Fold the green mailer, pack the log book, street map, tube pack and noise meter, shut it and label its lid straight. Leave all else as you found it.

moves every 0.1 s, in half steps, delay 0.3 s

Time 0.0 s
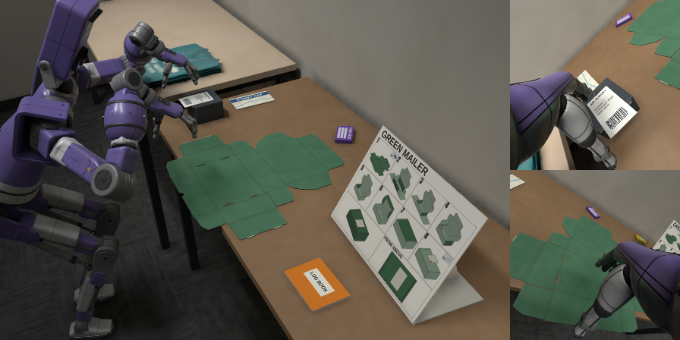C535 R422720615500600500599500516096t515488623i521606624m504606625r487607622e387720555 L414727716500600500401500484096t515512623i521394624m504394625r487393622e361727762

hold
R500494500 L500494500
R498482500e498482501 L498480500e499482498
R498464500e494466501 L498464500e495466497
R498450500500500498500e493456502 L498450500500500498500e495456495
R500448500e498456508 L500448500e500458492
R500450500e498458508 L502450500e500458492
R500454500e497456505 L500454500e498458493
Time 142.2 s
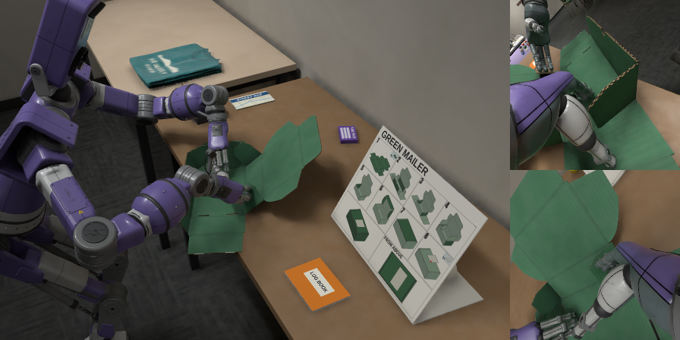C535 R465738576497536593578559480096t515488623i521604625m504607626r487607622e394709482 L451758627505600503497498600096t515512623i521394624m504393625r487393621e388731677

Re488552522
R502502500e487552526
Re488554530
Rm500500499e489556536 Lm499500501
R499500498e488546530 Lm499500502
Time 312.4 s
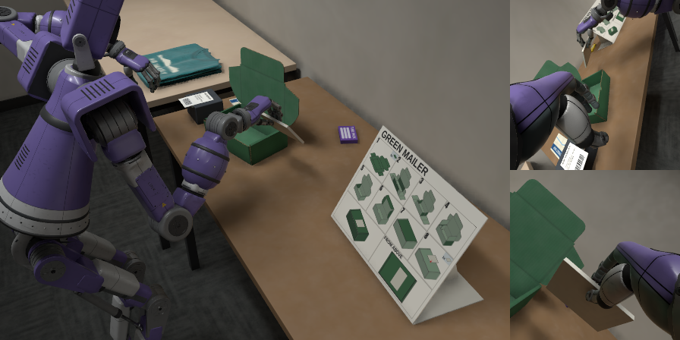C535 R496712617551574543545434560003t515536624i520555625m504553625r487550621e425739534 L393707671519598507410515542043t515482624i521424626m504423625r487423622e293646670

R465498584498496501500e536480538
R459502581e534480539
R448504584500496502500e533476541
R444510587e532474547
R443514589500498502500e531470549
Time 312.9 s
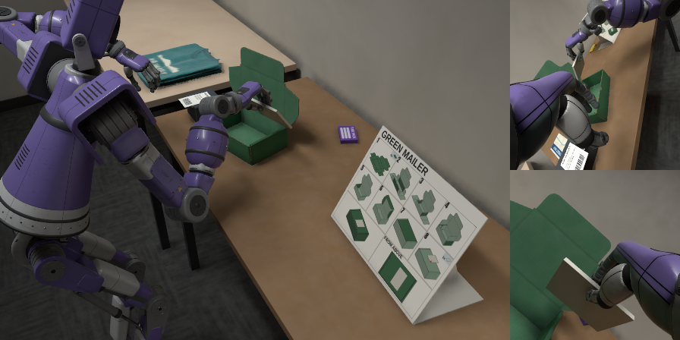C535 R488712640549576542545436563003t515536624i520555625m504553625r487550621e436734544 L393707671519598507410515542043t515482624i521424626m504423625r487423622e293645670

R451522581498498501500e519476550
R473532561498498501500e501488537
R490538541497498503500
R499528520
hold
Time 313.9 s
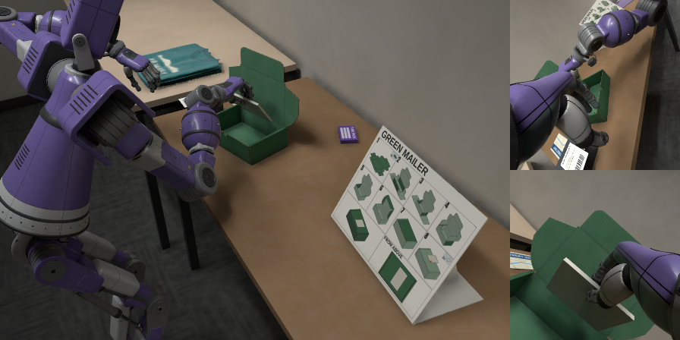C535 R475721666546579542545439566003t515536624i520555625m504553625r487550621e442727560 L393707671519598507410515542043t515482624i521424626m504423625r487423622e293645670

R507578514
R505574512
R504558507e489508495
R503540505
R503518503
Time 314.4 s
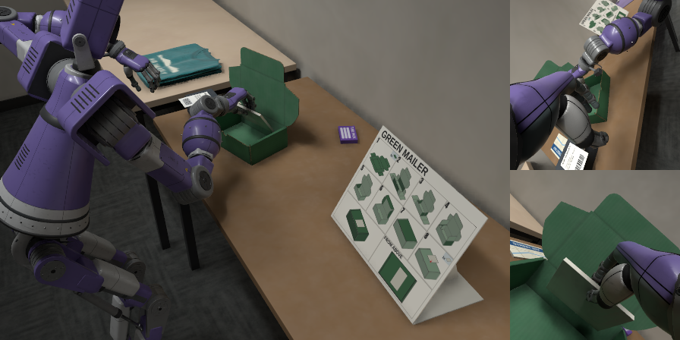C535 R476732668545580540546441566003t515536624i520555625m504553625r487550621e439729560 L393707671519598507410515542043t515482624i521424626m504423625r487423622e293645670

hold
R500500500
hold
R499502498t498516494i501489496m500497498
R491506494500500502500t497513495i501491496
R484512488497500503500t497511496i500492497m500498499
R481516485495500505500t497510497i499493498
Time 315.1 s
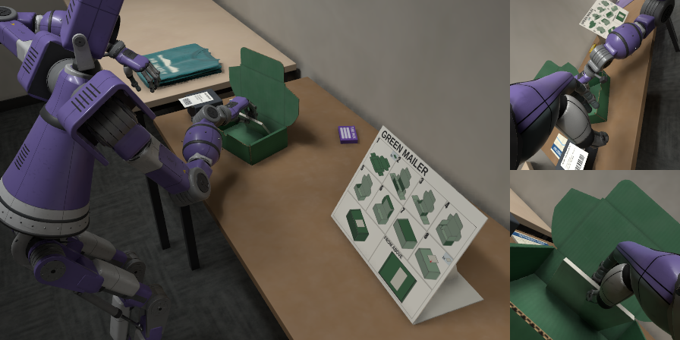C535 R477741669545580541546441566003t515536624i520555625m504553625r487550621e437731559 L393707671519598507410515542043t515482624i521424626m504423625r487423622e293645670

R482518487494500507500t498510497i499494498m500499500
R484522488492500508500t498509497
R486524488491500510500i500495498
R488522491491500512500r500501500
R491520494491500510500
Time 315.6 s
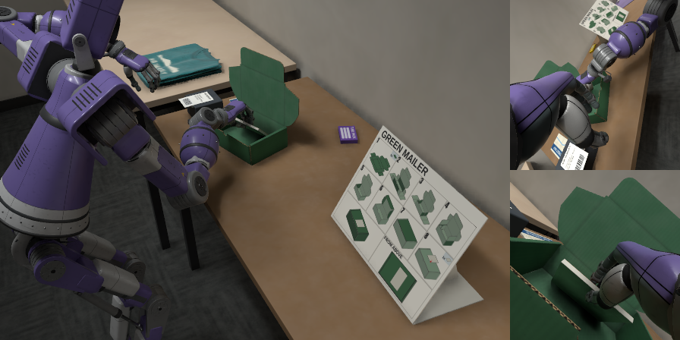C535 R473744666542582538548444568004t515534625i521554625m504553624r488549621e435732557 L393707671519598507410515542043t515482624i521424626m504423625r487423622e293645670

R495514497492500506500t498511497i500496499m500499500r500500501
Rr500501500
Rr500499500
hold
R500506502497500503500t499509497i500497499m500498499r500499500
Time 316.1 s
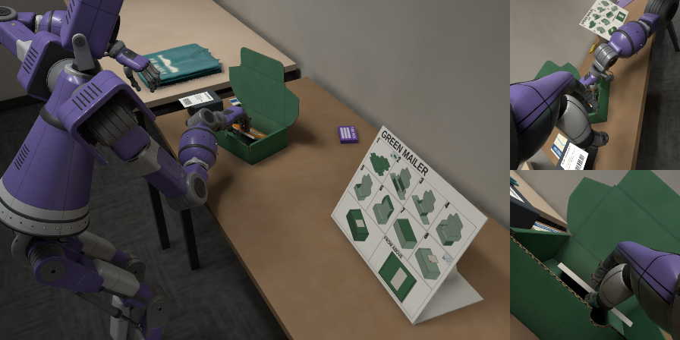C535 R470749664536587533552452571008t515531625i521555625m504554625r488550621e435732557 L393707670519598507410515542043t515482624i521424626m504423625r487423622e293645670

R501510504496508507500t500503500i500499500m500499500r500501500
R502516507495516513500t500499500i500501500m500501500
R501520504493516513500i500502500m500502500r500502500
R500522500491510510500t500502499i500503500m500502500r500503500
R499520496492506508500t500502499i500503500m500502500r500503500
R499518496494504509500t500501499i500507500m500506500r500508500
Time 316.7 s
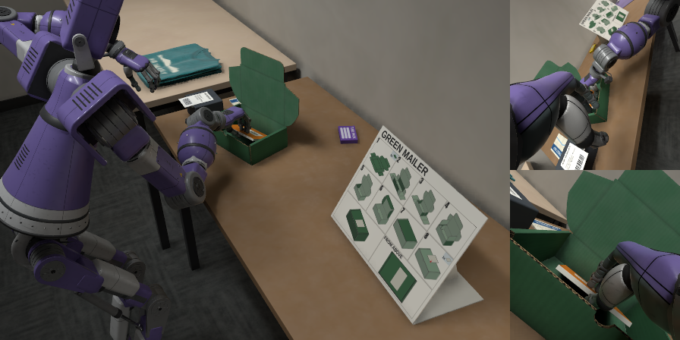C535 R470750664533589530558456569014t515527626i521555626m504555626r488550621e433733559 L393707670519598507410515542043t515482624i521424626m504423625r487423622e293645670

R499516498494504509500t500498498i500513500m500511499r500512500
R499514498491506510500t500499498i500510500m500511499e505494512
R495510495490506514500t500500499i500505500m500505500r500510501
R494506492490508516500t500502500
R493502494490508516500t500501500i500499500m500498500
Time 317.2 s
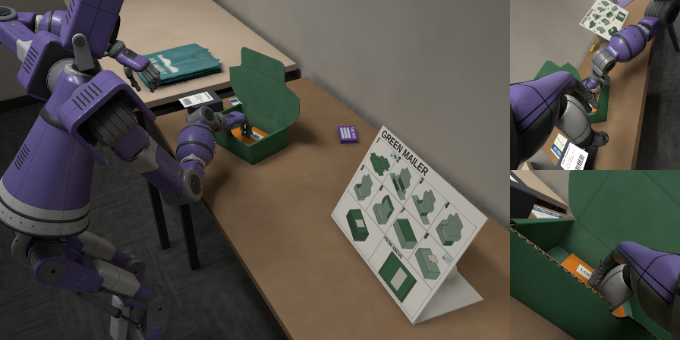C535 R469755663528593523565464567023t515524626i521561625m504562626r488556621e431732562 L393707671519598507410515542043t515482624i521424626m504423625r487423622e293645670

R495500497490508516500r500501500e510488519
R499498498e514488510
R500498498497502503500t500499500
Rt500500501
hold
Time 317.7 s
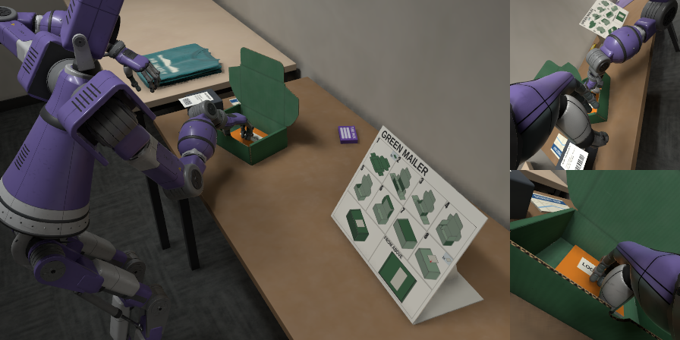C535 R468757662515598512573480565028t515526624i521568626m504568625r488568622e432730566 L393707671519598507410515542043t515482624i521424626m504423625r487423622e293646670

R500494500
R503462505
R506428508e537474517
R509410506500498500500e547466518
R511408499500496500500e540468514
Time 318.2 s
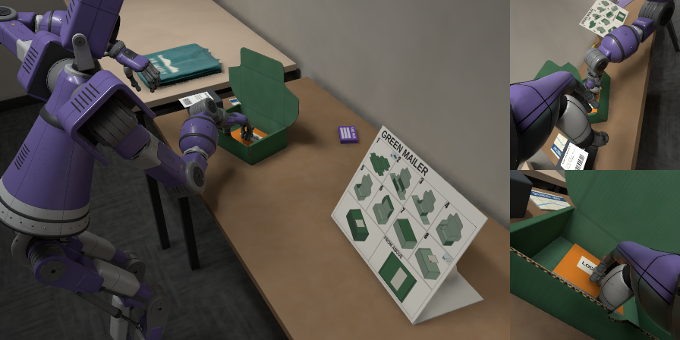C535 R467756661514598511574482565028t515525625i521568625m504568625r488568622e433729567 L393707671519598507410515542043t515482624i521424626m504423625r487423622e293645670

R511418488500496500500e527476507
R516430477500496498500e539476491
R528446455500496500500e556476464
R539454433500496500500e570472441
R545460418500496500500e562480425
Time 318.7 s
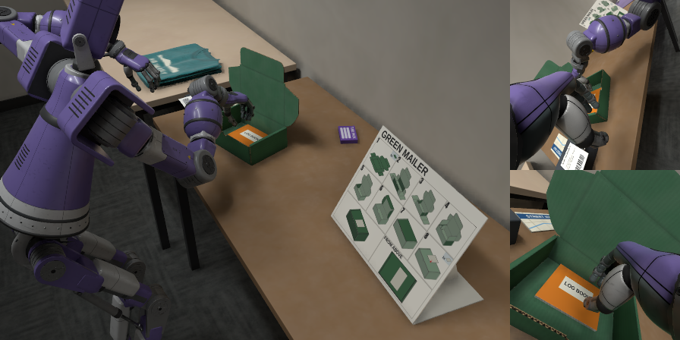C535 R470735662514598512573482566028t515526625i521568625m504568625r488568622e442723570 L393707671519598507410515542043t515482624i521424626m504423625r487423622e293645670

R542468412500494500500e542490420
R538476415
R535482418500496500500
R527486422
R519486422500498500500
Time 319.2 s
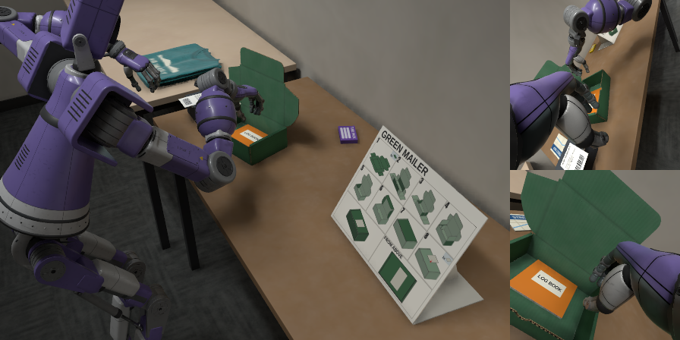C535 R479723644515598513570480569028t515526625i521568625m504568625r488568622e456717555 L393707670519598506410515542043t515482624i521424626m504423625r487423622e293646670

R514486417500498500500
R510486416500498500500
R504488417500498500500
R498488417500496500500
R493488412e493478403
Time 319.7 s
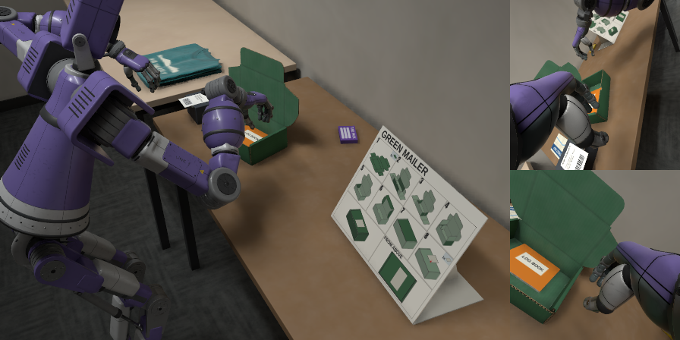C535 R485719623515598514568480570028t515526625i521568625m504568625r488568622e459717535 L393707671519598506410515542043t515482624i521424626m504423625r487423622e293645670

R489488411e486472400
R486492408500498502500e474468395
R482494405e462462388
R480494404500496500500e453454383
R486494433e463460417
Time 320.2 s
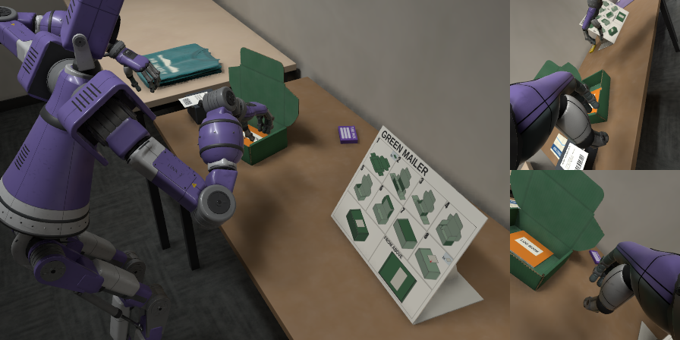C535 R485716600515598515566479572028t515526625i521568625m504568625r488568622e457713511 L393707671519598506410515542043t515482624i521424626m504423625r487423622e293645670

R493498469
hold
hold
hold
hold
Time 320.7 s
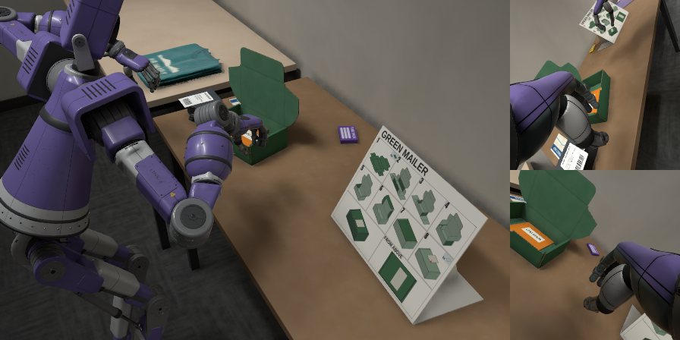C535 R481714581514598516564478573028t515526625i521568625m504568625r488568622e448704488 L393707670519598507410515542043t515482624i521424626m504423625r487423622e293646669

B501502498
B503506494
B505512489
B507516485
B509520482
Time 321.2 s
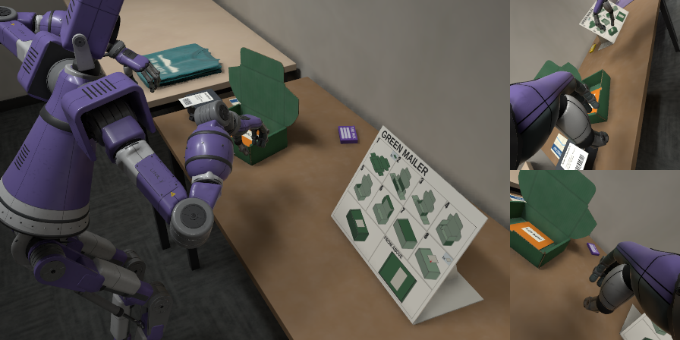C535 R481714581514598516565479573028t515526625i521568625m504568625r488568622e448704489 L393707671519598507410515542043t515482624i521424626m504423625r487423622e293645670

B510524478
B512527474
B514531471
B515534469
B516536467
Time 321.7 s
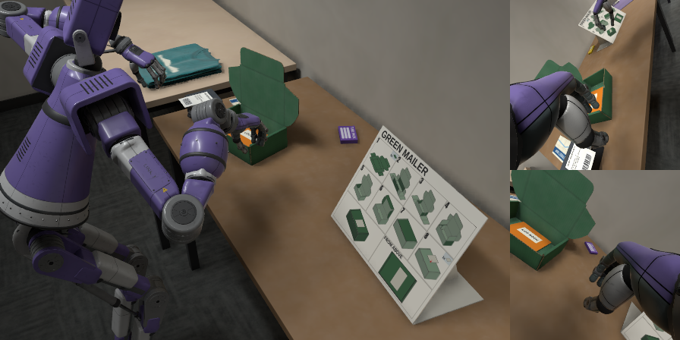C535 R480714584515598515569479569028t515526625i521568625m504568625r488568622e442704493 L398707678519598506413515547043t515482624i521424626m504423625r487423622e297645683

B517537465
B518538464
B518538463
B518537464
B517537465
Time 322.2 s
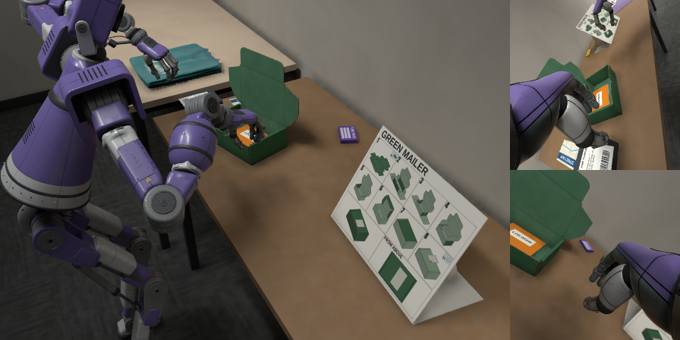C535 R478714590517598513576479561028t515526625i521568625m504568625r488568622e430704504 L407707692520598503419515556043t515482624i521424626m504423625r487423622e308645709

B516536467
B515534468
B515532469
B514530472
B511526476
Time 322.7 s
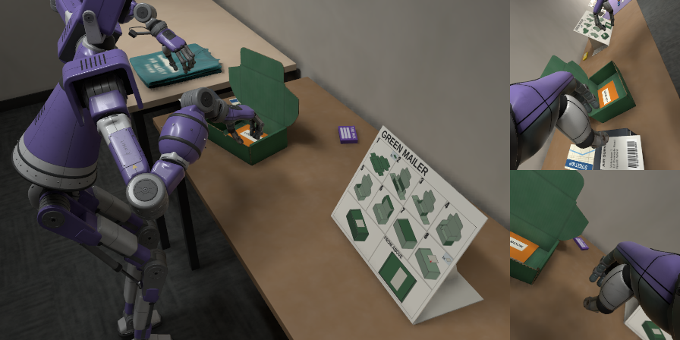C535 R477714596518598511584479551028t515526625i521568625m504568625r488568622e418704517 L421707707520598501427515567043t515482624i521424626m504423625r487423622e324645736

B509522480
B508517484
B506513487
B504509492
B502504496
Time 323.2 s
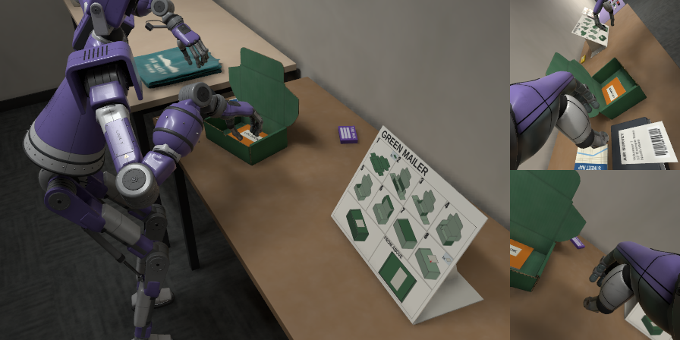C535 R477714601519598509588479542028t515526625i521568625m504568625r488568622e411704527 L431707717520598498434515573043t515482624i521424626m504423625r487423622e338646755

hold
hold
hold
hold
L516510535501506504500t500502500i500498500m500499500r500498500
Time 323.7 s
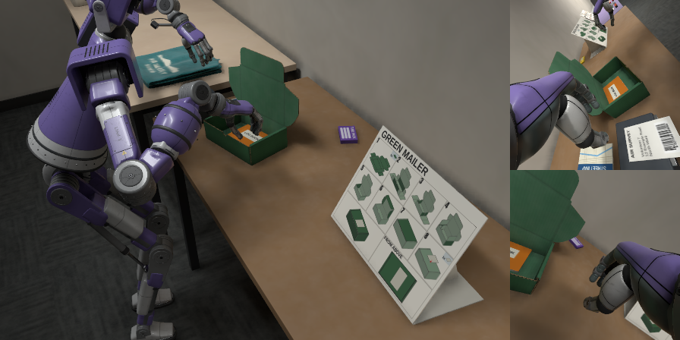C535 R477714602519598508589479540028t515526625i521568625m504568625r488568622e409704530 L435707719520598498436515575043t515482624i521424626m504423625r487423622e343646760

L533518566502514507500t500507500i500493500m500493500r500493500
L546526573502518509500t500513500i500487500m500488500r500488500
L547532567501518511500t500517500i500484499m500484500r500484500
L550534558503516511500t500518500i500483499m500483500r501484499
L551536552504514509500t500517499i500486500m500483500r501486500
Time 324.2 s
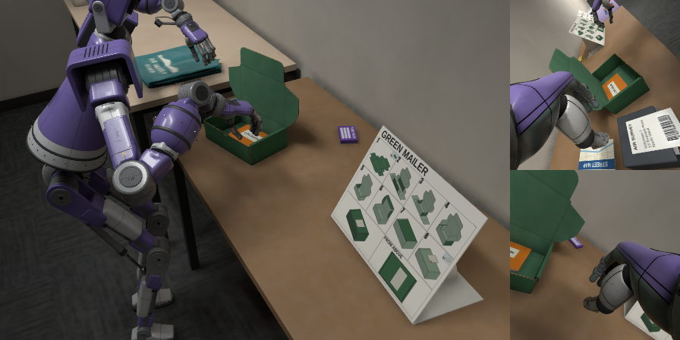C535 R477714601519598508589479540028t515526625i521568625m504568625r488568622e409704530 L438709725518598498439513578048t515485624i521421626m504421625r487421622e346649762

L557542545504514507500t500512499i500491500m500488500
L563548536504514507500t500506499i500494499r500493500
L568552525504514507500r500495500
L570556517504512507500
L564558508504512507500r500499500
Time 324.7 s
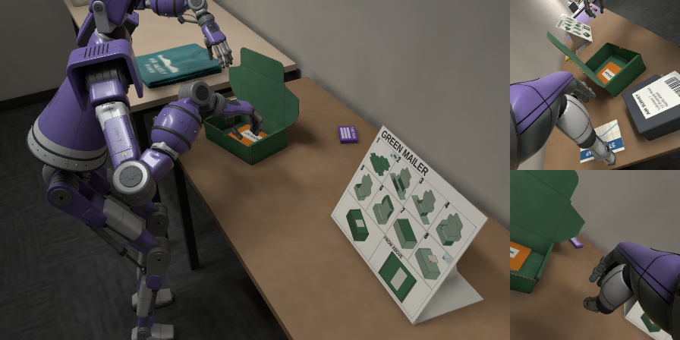C535 R477714601519598508589479540028t515526625i521568625m504568625r488568622e409704530 L451718740509600497450507587096t515510624i521397625m504396625r488398622e365664767

L557558502503510505500
L550564498503508503500
L546572497503504503500e558534475
L539576491501504502500
L534572488502504500500
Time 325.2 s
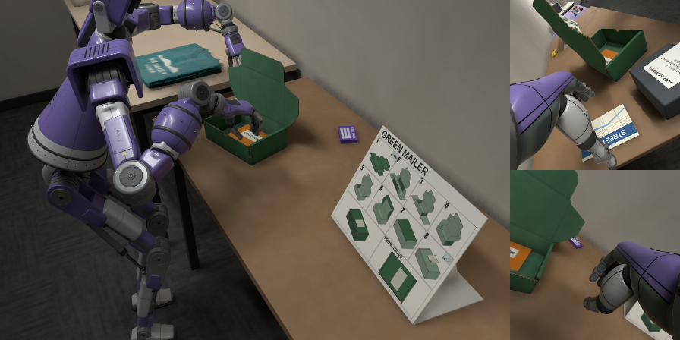C535 R477714601519598508589479540028t515526625i521568625m504568625r488568622e409704530 L467733744502600499461502592096t515513623i521394624m504394625r488393622e388680764

L519548490
L507516498
hold
hold
hold
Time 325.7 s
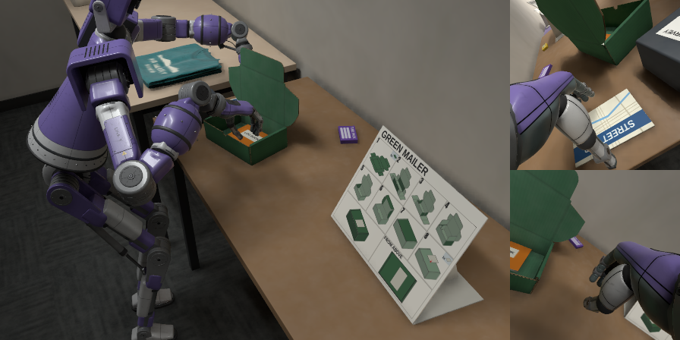C535 R478714601519598508589479540028t515526625i521568625m504568625r488568622e409704530 L476750742500600500464500593096t515512623i521394624m504394625r488393622e400689758

hold
L503506497500498498500
L505512495501494494500
L503516495500494492500
L500518498499494494500
L502520499499494494500
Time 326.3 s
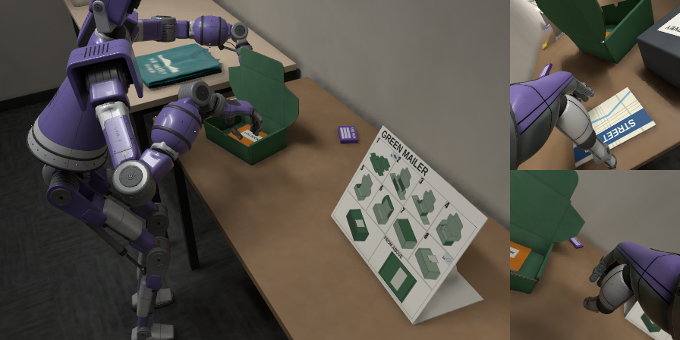C535 R477714601519598508589479540028t515526625i521568625m504568625r488568622e409704530 L477751742501600500463500593096t515512623i521394624m504394625r488393622e400689758

L503522497501494494500
L501524496
L499524496
L500516498
hold
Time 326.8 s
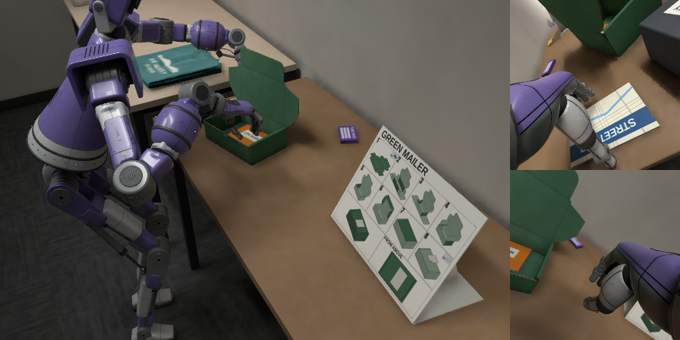C535 R477714601519598508589479540028t515526625i521568625m504568625r488568622e409704530 L478756741507600501458502591096t515512623i521394624m504394625r488393622e397691758

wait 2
Lt500495502i500502501r500504500
L498498500t500490503i500503501m500501500
L495498505t500496501i500502501m500502500r500501500
L493498511t500498501i500504501r500501500
L494500517t500494501i500507502m500503500
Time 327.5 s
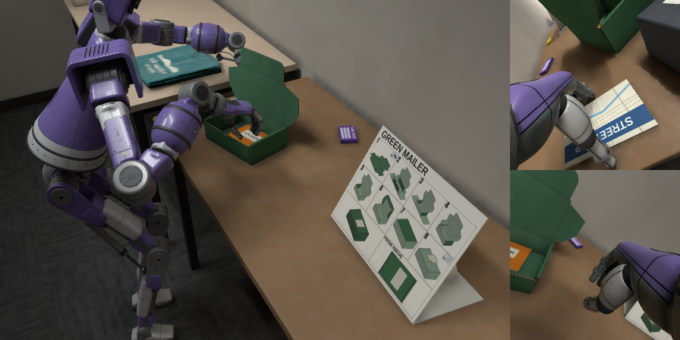C535 R477714601519598508589479540028t515526625i521568625m504568625r488568622e409704530 L478759741507600501458502591096t515512623i521395624m504394625r488394622e398693757

L493502519t500502500i500499500
L493502521t500498500i500496499m500501500r500504500
L490502522t500496501i500498500
L491502520498500500500t500494501i500502500m500501500r500499500
L491502518496500499500t500494501i500503501m500502500
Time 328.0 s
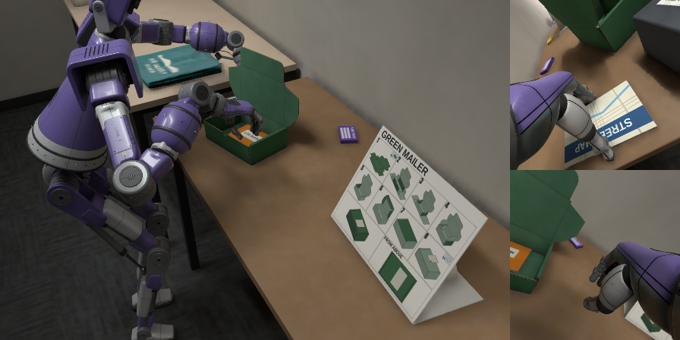C535 R477714601519598508589479540028t515526625i521568625m504568625r488568622e409704530 L477759744507600501458502591089t515504625i521402627m504397625r488397622e396692758

L493504519493500496500t500508498i500499500m500501500
L494506517491500496500t500511498i500499500
L494508515489500495500t500511497
L495508511491500496500t500503499
L497506505495500497500t500499501
